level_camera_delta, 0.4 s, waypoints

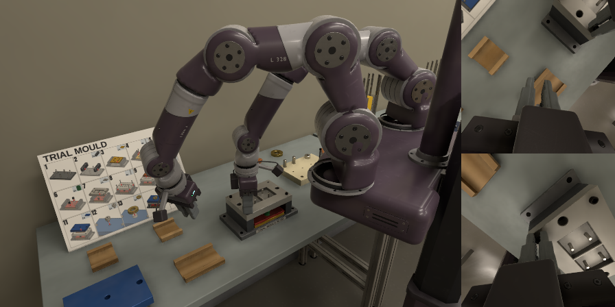R 24 548 741, 0 100 0, -5 0 100, 9. L -131 495 664, 18 91 37, 90 0 -44, 14. Base. Camera 644, -2 44 90, 100 5 0

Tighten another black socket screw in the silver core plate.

R500500500499603501498 L500500500 B500500500
